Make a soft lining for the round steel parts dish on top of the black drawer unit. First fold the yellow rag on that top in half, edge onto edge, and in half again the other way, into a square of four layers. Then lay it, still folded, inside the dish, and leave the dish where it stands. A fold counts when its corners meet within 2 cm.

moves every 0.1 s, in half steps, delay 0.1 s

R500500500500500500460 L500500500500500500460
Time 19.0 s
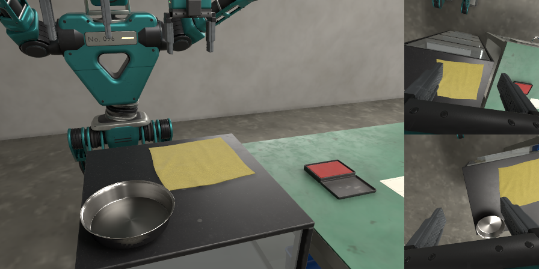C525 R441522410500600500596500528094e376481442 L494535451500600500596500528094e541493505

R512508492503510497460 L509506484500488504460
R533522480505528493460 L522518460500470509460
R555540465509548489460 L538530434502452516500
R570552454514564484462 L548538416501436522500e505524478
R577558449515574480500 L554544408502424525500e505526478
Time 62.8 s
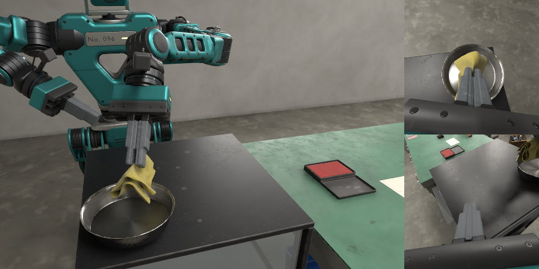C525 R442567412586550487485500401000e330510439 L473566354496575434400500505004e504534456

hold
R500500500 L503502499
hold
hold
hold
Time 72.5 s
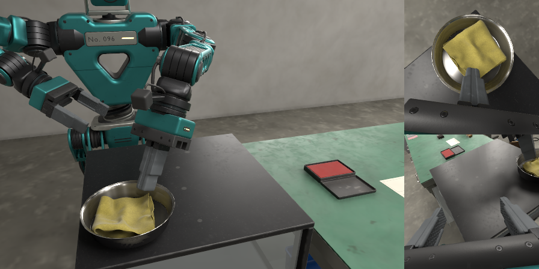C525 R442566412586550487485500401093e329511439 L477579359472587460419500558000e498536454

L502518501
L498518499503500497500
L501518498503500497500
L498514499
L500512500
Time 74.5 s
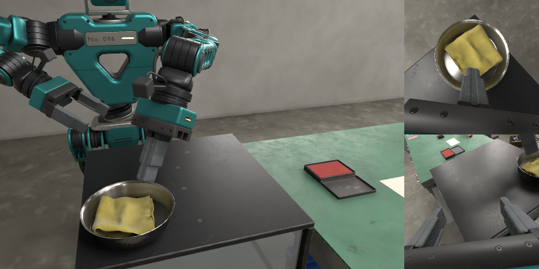C525 R442567412586550487485500401093e329511439 L477573360472586458417500556000e502534455

L503464512489472504540
L504460521489466504540
L504458530489466504540
L505460539487466505540
L506464551487464505540
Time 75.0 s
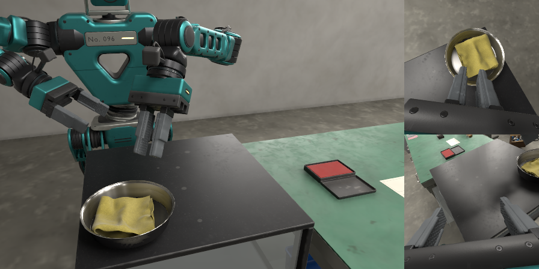C525 R442566412586550487485500401093e329511439 L478562366484580442404502529028e520533463

L507466560489466506540
L504472554491472505540
L505480544494478504540
L502490525497488503539
hold
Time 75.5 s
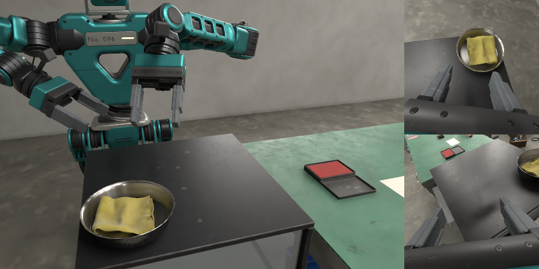C525 R442566412586550487485500401093e329511439 L480555379496574433400500505073e529531470

hold
hold
hold
hold
hold
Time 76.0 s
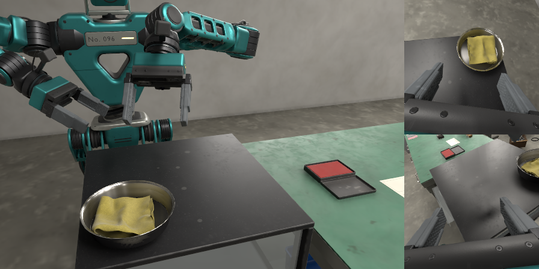C525 R442566412586550487485500401093e329511439 L480555379496574433400499505094e529531470

hold
hold
hold
hold
hold
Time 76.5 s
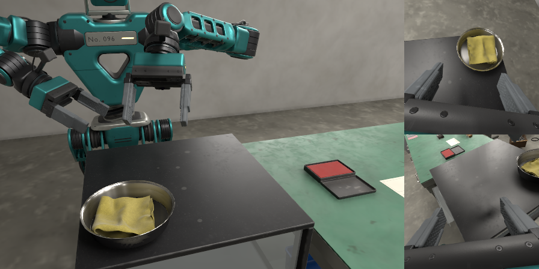C525 R442566412586550487485500401093e329511439 L480555379496574433400500506094e529531470

done
